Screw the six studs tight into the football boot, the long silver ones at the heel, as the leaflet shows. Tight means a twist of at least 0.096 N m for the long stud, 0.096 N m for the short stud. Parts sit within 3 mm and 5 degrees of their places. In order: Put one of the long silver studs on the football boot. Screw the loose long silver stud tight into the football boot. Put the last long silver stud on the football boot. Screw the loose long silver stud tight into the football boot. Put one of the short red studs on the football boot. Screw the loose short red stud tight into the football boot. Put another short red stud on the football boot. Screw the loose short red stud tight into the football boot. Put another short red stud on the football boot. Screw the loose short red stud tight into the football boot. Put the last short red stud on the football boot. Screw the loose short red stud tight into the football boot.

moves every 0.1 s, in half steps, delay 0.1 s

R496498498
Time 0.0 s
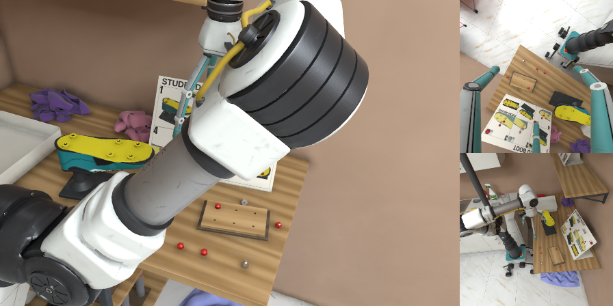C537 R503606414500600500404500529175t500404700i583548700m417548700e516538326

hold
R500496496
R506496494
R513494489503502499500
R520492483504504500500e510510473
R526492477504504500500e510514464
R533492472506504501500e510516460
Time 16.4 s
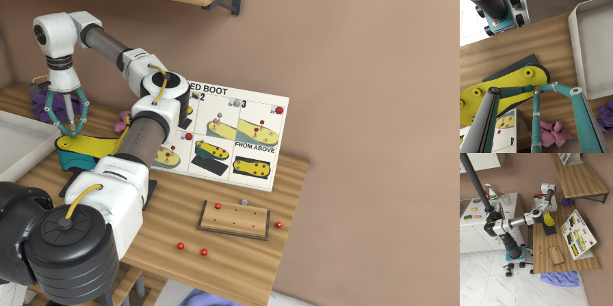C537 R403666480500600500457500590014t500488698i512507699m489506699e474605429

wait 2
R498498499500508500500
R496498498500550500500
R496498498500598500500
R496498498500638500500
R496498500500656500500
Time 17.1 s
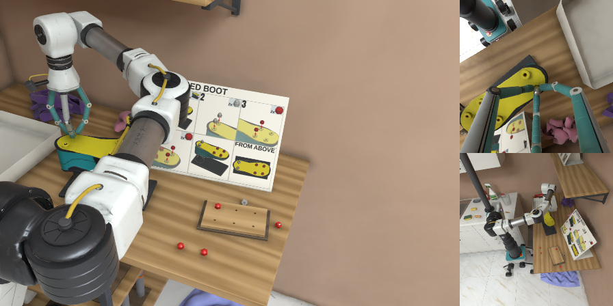C537 R403666480500600500495500600014t500488698i513507699m489507699e474605428

R494498499500662500500
R494498499500666500500
R494498499500666500500
R496498500500666500500
R496498500500666500500
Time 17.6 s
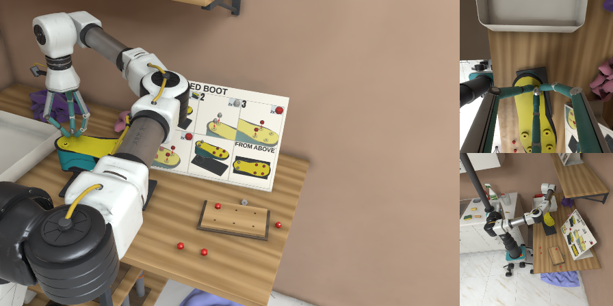C537 R402666480500600500581500558014t500488698i512507699m489507699e474605429

R497498501500666500500
R497498501500666500500
R499498502500666500500
R499498502498668499500
R500498500498668499500
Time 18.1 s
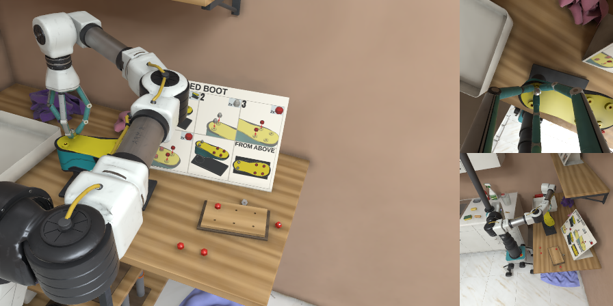C537 R402666481499600500588501453014t500488698i512507699m489507699e474604428

R498498499498666499500
R498498499501666498500
R499498497501666498500
R497498496501666498500
R497498496500666500500
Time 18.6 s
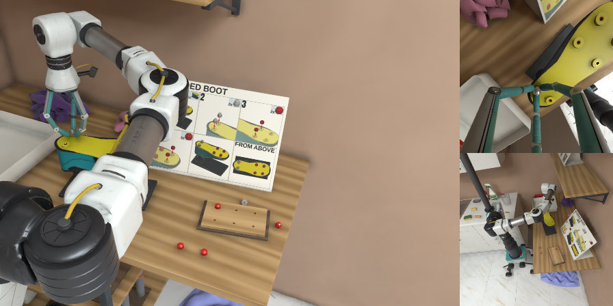C537 R402667481500600500495500400014t500488698i512507699m489506699e474604428

R496498498500666500500
R496498498500666500500
R496498498500666500500
R495498497500666500500e497506501
R495498497500650500500t501509497i483493493m515492494
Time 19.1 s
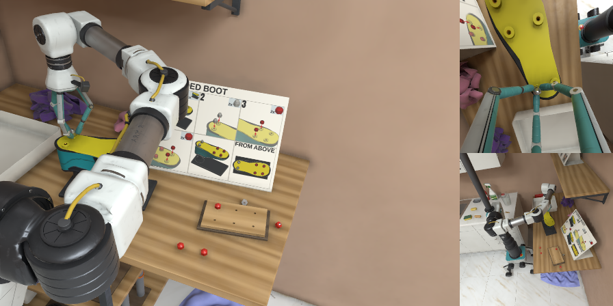C537 R403667481500600500404500471014t500487698i513507699m489506699e474603428

R495498497500568500500t500503499i494498498m505497498
R495496497500472500500t500500499i500501500m500501500
R496496498500392500500t500499500i501501500m499501500
R496494498500354500500i502501500m499502500
R498494499500340500500t500499500i502501500m499502500
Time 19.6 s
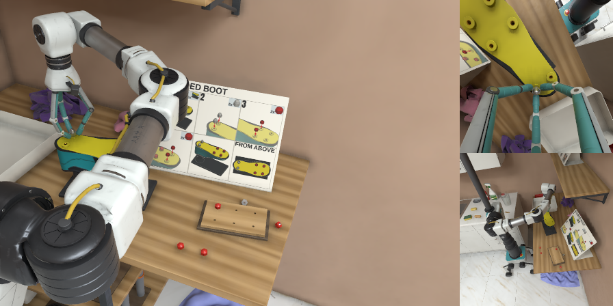C537 R402666481500600500407500462019t500484699i514508699m487507699e474604428

R498496499500336500500t500498500i503502500m497502500
R498498499500334500500i501501500m498501500
R498498499500334500500t500498500i501501500m498501500
R498498499500334500500t500498500m498501500
R497498496500334500500t500498501i501501501
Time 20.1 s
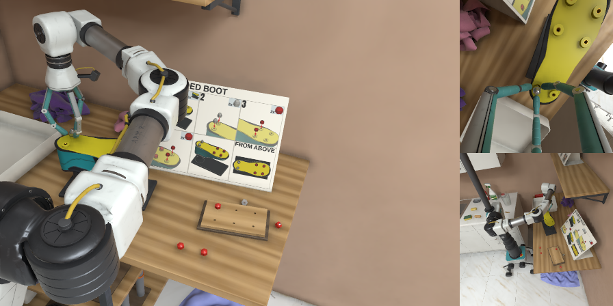C537 R402666481500600500482500402025t500482699i517509699m484509699e474604429

R497498496500334500500t500498501
R496498498502334501500
R498498499502334501500m499501501
R498498499502334501500
R498498499500334500500
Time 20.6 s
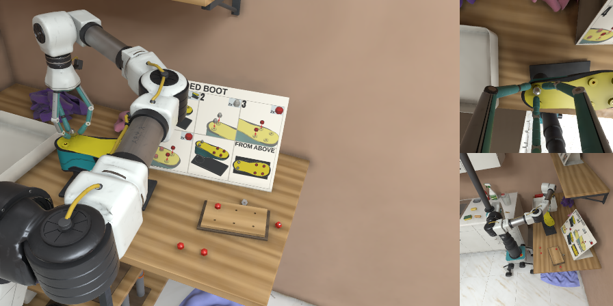C537 R402666481500600500587500450029t500479700i518510700m482511700e474604429

R496498498500332500500
R496498498500332500500
R496498498500334500500
R496498498500334500500
R496498498500334500500
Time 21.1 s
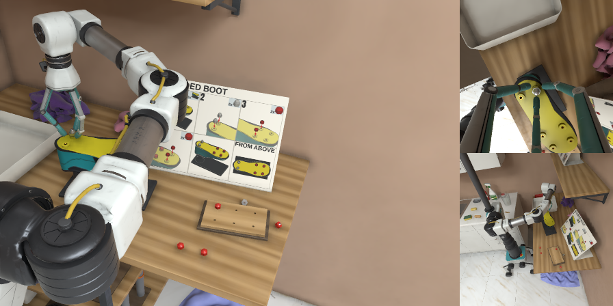C537 R402666481500600500588500547029t500479700i518510700m482511700e474604429

R496498498500334500500
R498498499500334500500t500503500i497498500m503498500
R498498499500334500500t500506500i495497500m505497500
R498498499500342500500m505497500
R497498496500384500500t500505500i495497500m505497500
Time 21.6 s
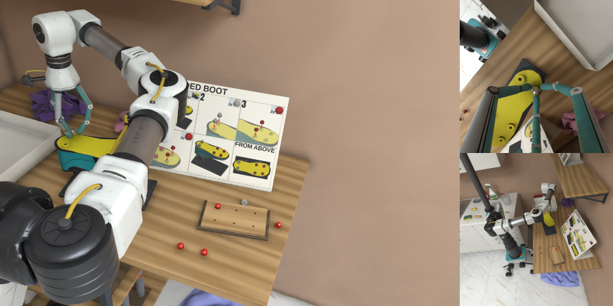C537 R402666481500600500486500599019t500484700i513508700m486508700e473605429

R497498496500432500500t500505498i495497498m505497498
Rt500511496i488493495m513493494
Rt500515494i483489492m520489491
R498498499t500515494i483488492m520489491
Ri483488492
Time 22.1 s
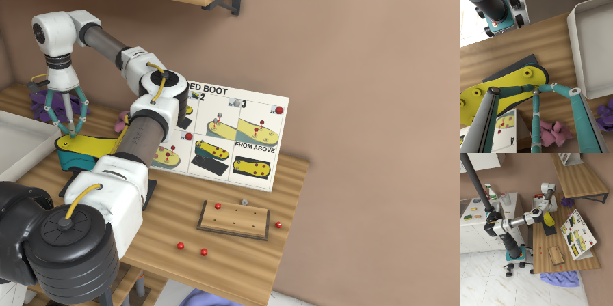C537 R402666480500600500457500590014t500486699i510507699m488507699e474605429

hold
R498496499500508500500t500510496i488491494m514493494
R496496498500550500500t500510497i489492495m513493495
R496496498500598500500t500510497
R496496498500636500500
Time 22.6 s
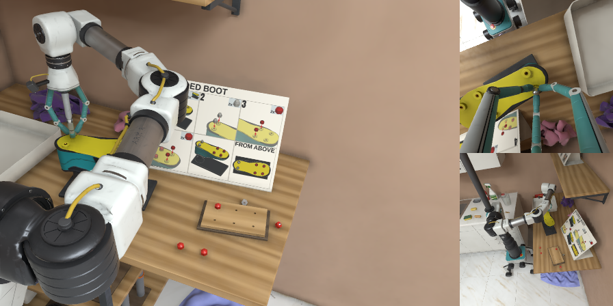C537 R402666480500600500469500595015t500486699i511506699m488507699e474605429

R496496498500656500500
R496496498500662500500t500511497i487493495m513491495
R496496498500666500500t500513496i484492494m515489494
R497496496501666498500t500514495i482491492m517487492
R497496496501666498500t500515495i482490492m518486491
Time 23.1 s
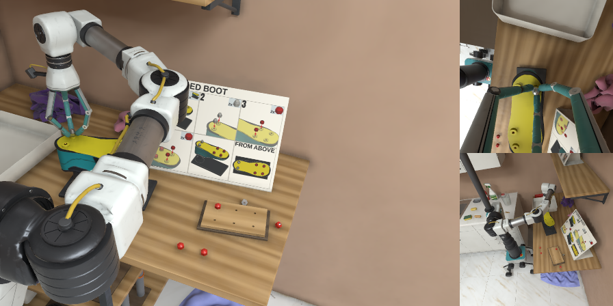C537 R402666481500600500574500567014t500486699i511506699m488508699e474604429

R497496496500666500500t500514495
R496498498500666500500i481490492
R496496498500666500500
R496496498500666500500e497506501
R496496498500666500500
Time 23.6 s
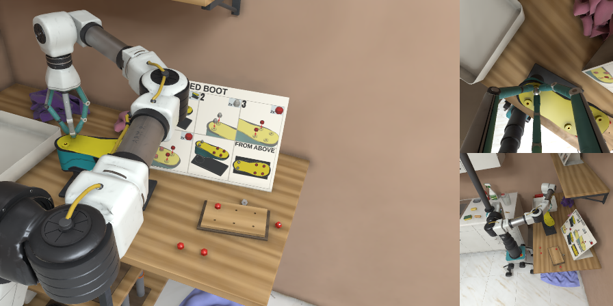C537 R402666481500600500593500463014t500487699i511507699m489508699e474604428

R496496498500666500500
R495496497500666500500
R495496497500666500500
R495496497500668500500
R496496498500668500500
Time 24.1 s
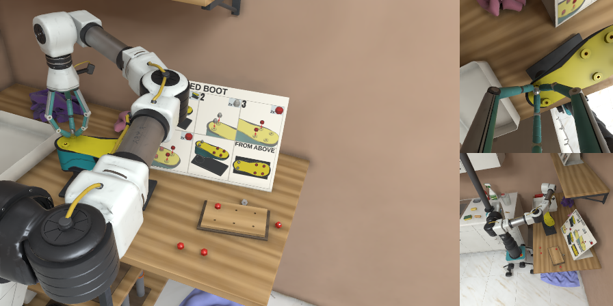C537 R402666481500600500518500402014t500487699i511507699m489508699e474604428

R496498498500666500500
R496498498500666500500i480490491m516486492
R496498498500666500500
R496496500500666500500
R496496500500666500500
